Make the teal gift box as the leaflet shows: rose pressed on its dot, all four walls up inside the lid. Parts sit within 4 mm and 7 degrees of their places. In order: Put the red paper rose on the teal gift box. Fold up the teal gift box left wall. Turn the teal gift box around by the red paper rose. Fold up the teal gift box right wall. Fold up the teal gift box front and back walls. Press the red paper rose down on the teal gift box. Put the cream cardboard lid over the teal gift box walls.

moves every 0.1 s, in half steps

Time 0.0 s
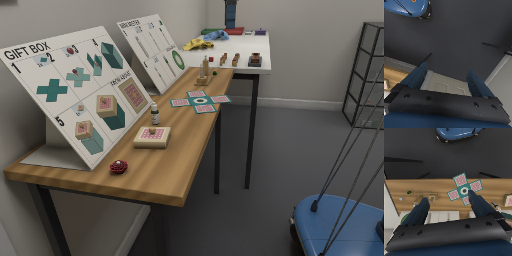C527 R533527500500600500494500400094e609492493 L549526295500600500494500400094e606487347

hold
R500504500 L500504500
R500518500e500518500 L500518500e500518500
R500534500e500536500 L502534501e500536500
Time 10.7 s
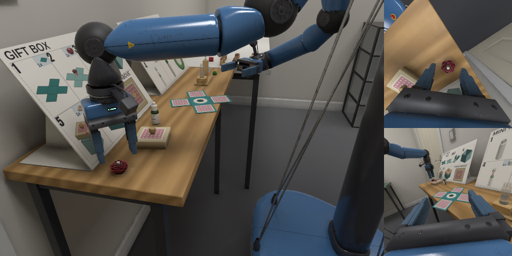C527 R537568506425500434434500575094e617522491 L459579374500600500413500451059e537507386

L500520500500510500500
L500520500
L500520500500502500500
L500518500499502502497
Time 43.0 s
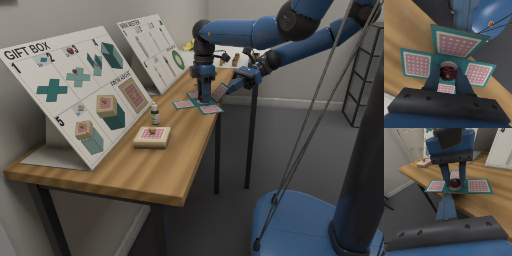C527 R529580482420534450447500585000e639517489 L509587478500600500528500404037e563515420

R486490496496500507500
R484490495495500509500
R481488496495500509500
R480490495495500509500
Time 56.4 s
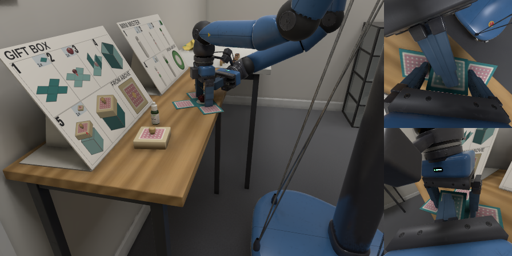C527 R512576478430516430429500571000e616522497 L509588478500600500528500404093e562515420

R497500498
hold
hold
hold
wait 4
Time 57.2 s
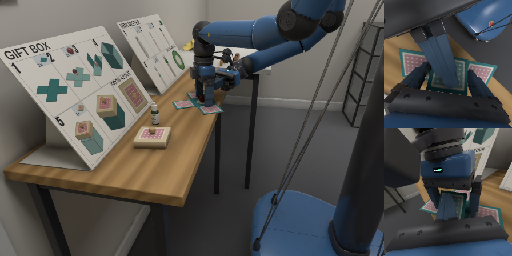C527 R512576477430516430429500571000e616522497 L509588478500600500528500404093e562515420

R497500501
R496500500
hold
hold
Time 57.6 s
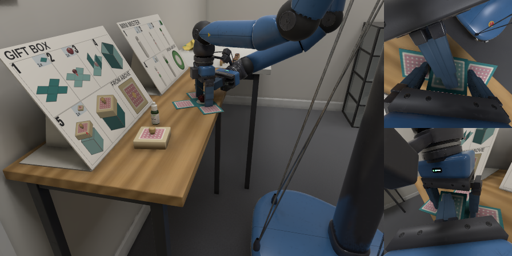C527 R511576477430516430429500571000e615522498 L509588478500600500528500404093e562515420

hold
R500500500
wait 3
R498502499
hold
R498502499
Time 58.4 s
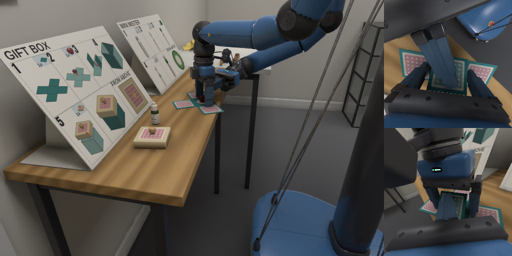C527 R511577477430516430429500571000e615522498 L509588478500600500528500404093e562515420

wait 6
R497500501
R496502500
hold
hold
hold
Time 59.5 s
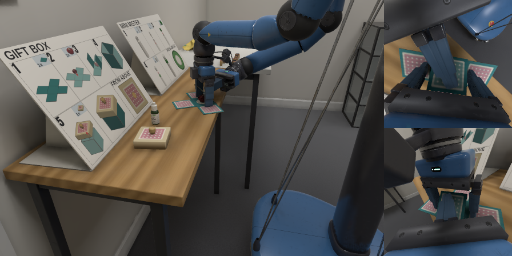C527 R511577477430516430429500571000e614522498 L509588478499600500528500404093e562515420

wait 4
R500498500
R503498502
R510496503
R511496504
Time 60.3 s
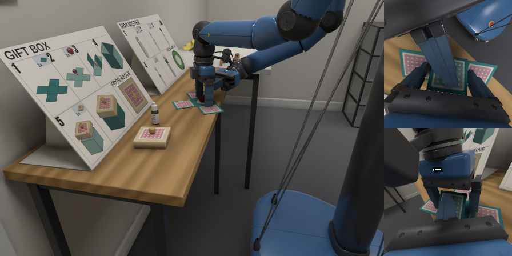C527 R512576477430516430429500571000e616522497 L509588478500600500528500404093e562515420

R514496504
R516498505500502500500
R516500505500506500500
R516502505500510500500
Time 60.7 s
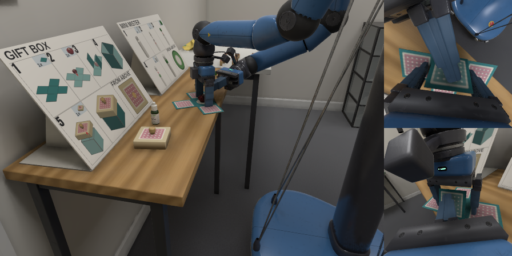C527 R515576478429516431430500572000e619522496 L509588478500600500528500404093e562515420

R519504504500512500500
R518504506500512500500
R522504506503512495500
R525504508507512492500
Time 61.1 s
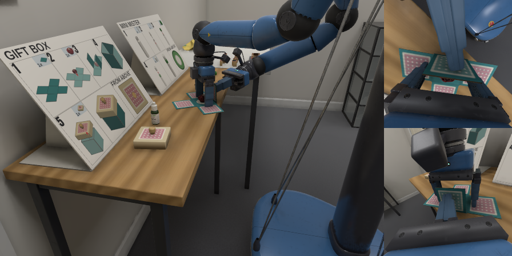C527 R519577480424517438437500577000e627521493 L509588478500600500528500404093e562515420

R527506509508512491500
R527508509507514488500
R525512508508512486500
R526514506507510488500
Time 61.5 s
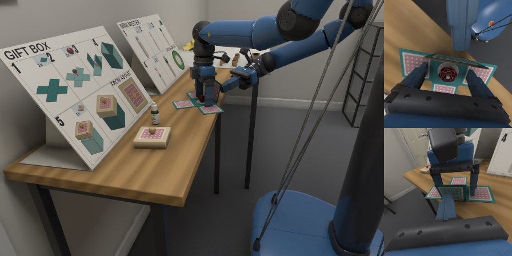C527 R526579482420528447445500584000e636518490 L509588478500600500528500404093e562515420

R524516507507506488500
R522518506509502489500
R519520507505500491500
R516524505
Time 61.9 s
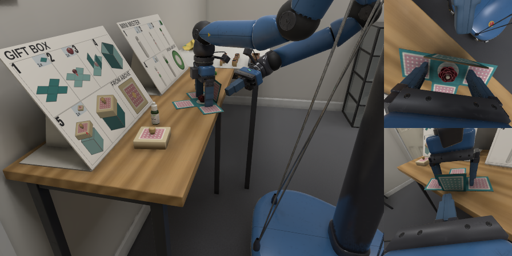C527 R530582483421536451447500585000e640517488 L509588478500600500528500404093e562515420

R512526503501500498500
R510526503
R508526502
R504524500
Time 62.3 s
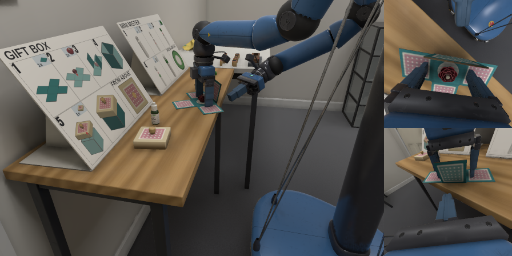C527 R533588484421538451447500585000e638518488 L509588478500600500528500404093e562515420

R502522501
R501522503
R499520502
R497516501
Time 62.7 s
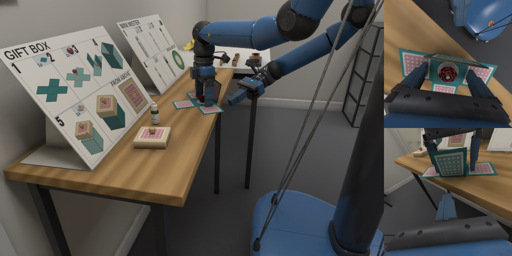C527 R533593484421538451447500585000e635518488 L509588478500600500528500404093e562515420

R496514500
R497512498
hold
R500502500
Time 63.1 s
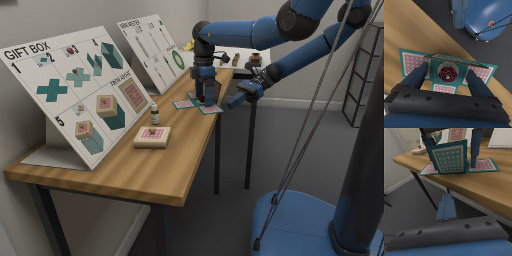C527 R533595484421538451447500585000e633519490 L509588478500600500528500404093e562515420

hold
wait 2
L501502498498500499496
L501500498
L501498498500500500500
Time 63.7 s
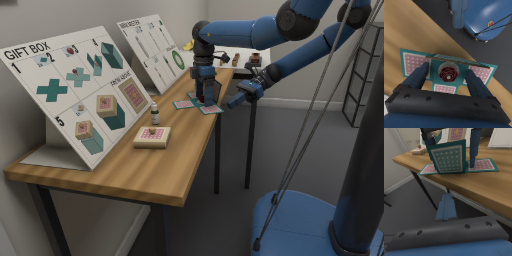C527 R533595484421538451447500585000e633519490 L509588478500600499528499404089e562515420

hold
hold
L500500500500500500494
R500500500
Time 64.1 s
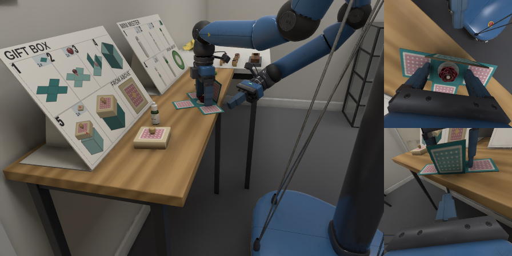C527 R533595484421538451447500585000e633519490 L509588478500600500528500404083e563515420

L499500502500500500494
hold
L500498500500500500494
hold
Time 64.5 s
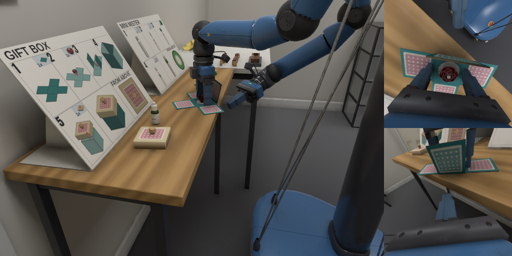C527 R533595484421538451447500585000e633519490 L509588478500600500528500404071e562515420

L501500498500500500494
hold
L500500500500500500494
hold
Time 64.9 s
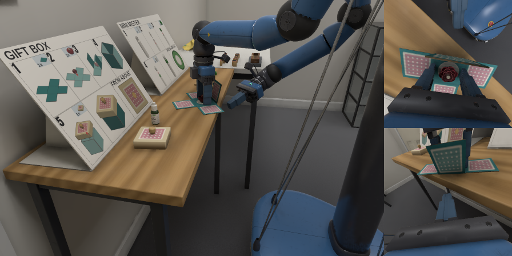C527 R533595484421538451447500585000e633519490 L509588478500600500528500404059e562515420

L500500500500500500494
hold
L500500500500500500494
hold
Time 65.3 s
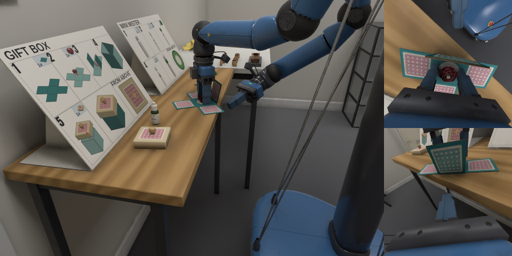C527 R533595484421538451447500585000e633519490 L509588478500600500528500404047e562515420

L500498500500500500494
hold
L500500500500500500494
hold
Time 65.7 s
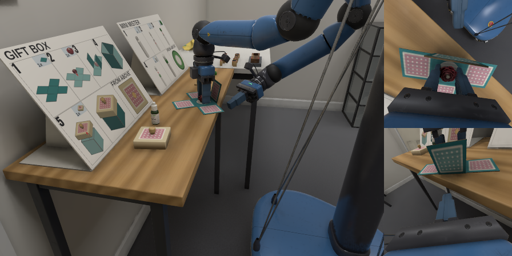C527 R533595484421538451447500585000e633519490 L509588478500600500528500404037e562515420

L500500500500500500494
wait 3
L500498500
L500494500
L500492500
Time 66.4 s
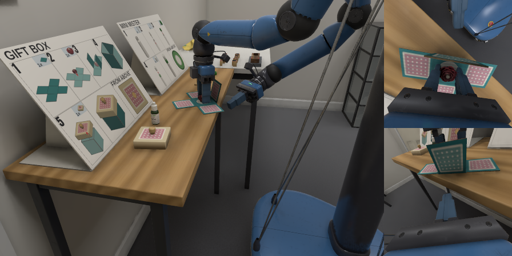C527 R533595484421538451447500585000e633519490 L509587478500600500528500404037e562515420

L503492499
L503494499
L500496500
hold
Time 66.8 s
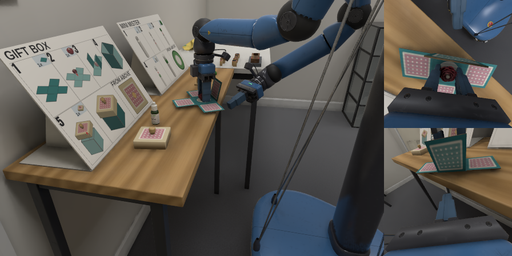C527 R533595484421538451447500585000e633519490 L509586478500600500528500404037e563515420

hold
hold
L500498500500514500500
L500498500500528500500
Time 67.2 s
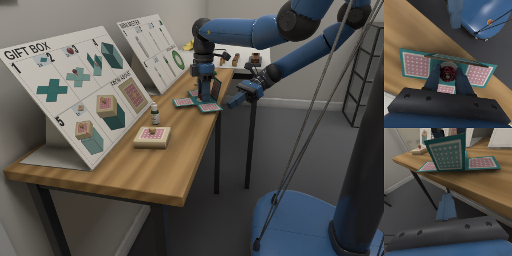C527 R533595484421538451447500585000e633519490 L509586478500600500524500403037e563515420

L502500501500538500500
L502500501500544500500
L500500500500552500500
L500498500500558500500
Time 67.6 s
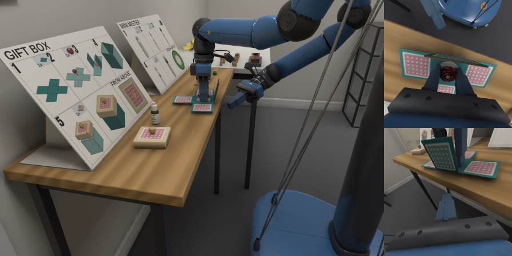C527 R533595484421538451447500585000e633519490 L509586478500600500485500401037e563515420

L500498500500564500500
L500500500500568500500
L500500500500572500500
L500500500498576499500
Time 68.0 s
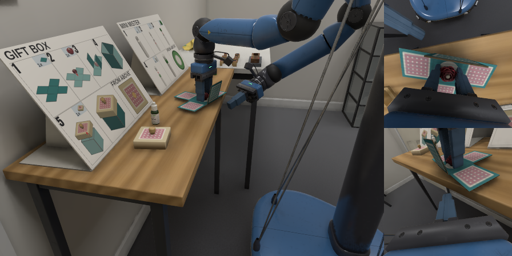C527 R533595484421538451447500585000e633519490 L509586478500600500437500422037e563515420

L498500499498580499500
L498500499500582500500
L500498500500582500500
L503498499500582500500
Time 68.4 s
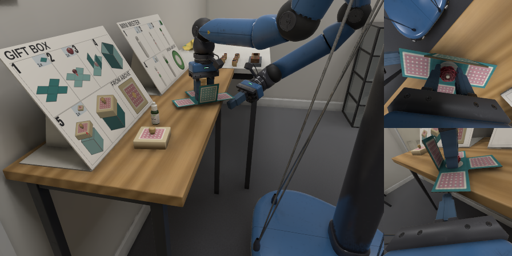C527 R533595484421538451447500585000e633519490 L509586478500600499404500474037e563515420

L500500500500582500500
L500500500500582500500
L500500500500582500500
L500500500500580500500
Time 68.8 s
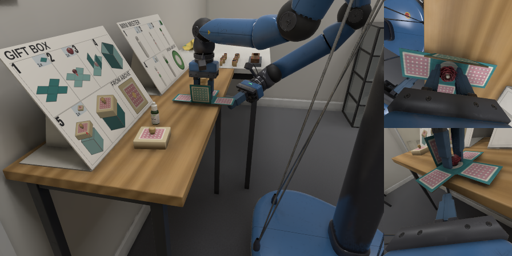C527 R533595484421538451447500585000e633519490 L509586478500600500406500535037e563515420

L500500500500574500500
L500500500500570500500
L500500500500566500500
L500500500500562500500
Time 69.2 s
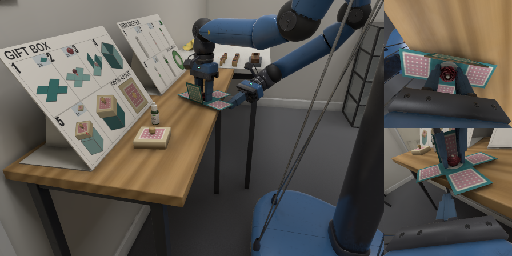C527 R533595484421538451447500585000e633519490 L509586478500600500436500577037e563515420

L500500500500556500500
L500498500500548500500
L500498500500540500500
L501498498500532500500
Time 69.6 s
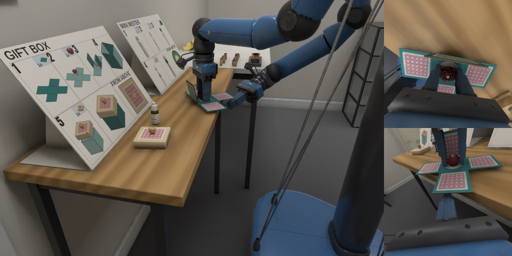C527 R533595484421538451447500585000e633519490 L509586478500600500467500594037e563515420

L500500496501518498500
L499504495
L499504495501500498500
L499502497
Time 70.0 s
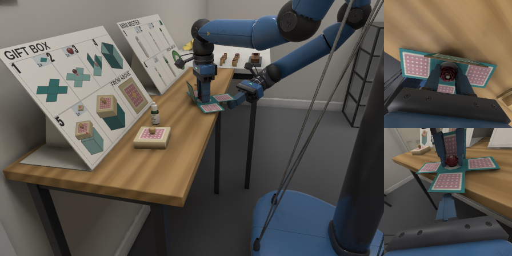C527 R533595484421538451447500585000e633519490 L509586477501600501471500596037e563515419

L500502500
hold
hold
hold
L500502500
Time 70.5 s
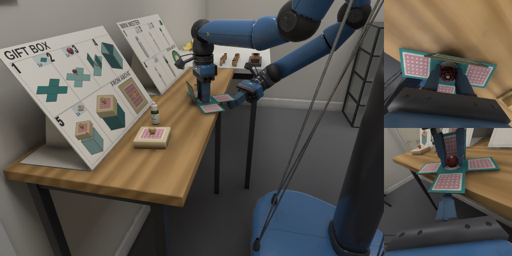C527 R533595484421538451447500585000e633519490 L509587477501600501471500596037e563515419

L500506500500500500540
L500504500500500500540
L502502501500500500540
L502500501500500500540
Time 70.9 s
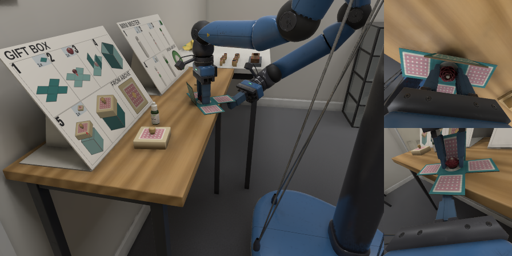C527 R533595484421538451447500585000e633519490 L509588477501600500471500596046e562515419

L501500498500500500540
L501500498500500500540
L500500500
hold
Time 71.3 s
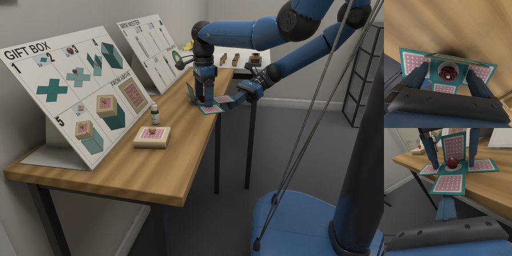C527 R533595484421538451447500585000e633519490 L509588477501600500471500596094e563515419

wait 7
R500498500
L500502500
R500496500
R502494501 L498502499
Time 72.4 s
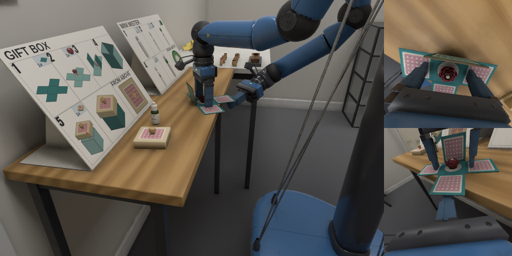C527 R533595484421538451447500585000e633519490 L509588477501600500471500596094e562515419

R502492501
R503490499
R503490499
R503488499
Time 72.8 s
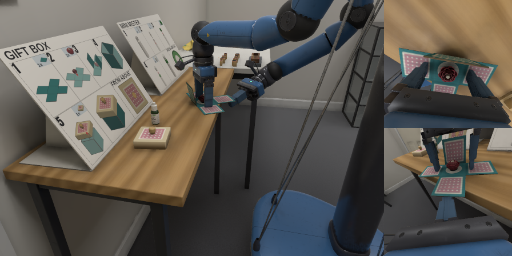C527 R533593484421538451447500585000e635519489 L509588477501600500471500596094e562515419

R502486501
R500484500
R497482501 L500502500
R497482501
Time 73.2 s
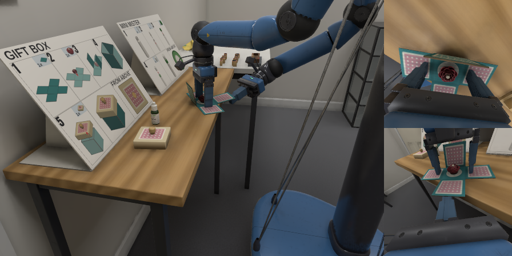C527 R533590484421538451447500585000e637518488 L509588477501600500471500596094e562515419

R496480500
R494480499
R492480498
R489478498
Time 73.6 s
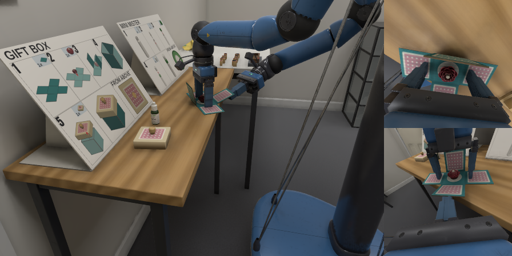C527 R532586484421538451447500585000e639517487 L509588477501600500471500596094e562515419

R488478497
R486480496499500502500
R487482495497500505500
R485484494495498509500
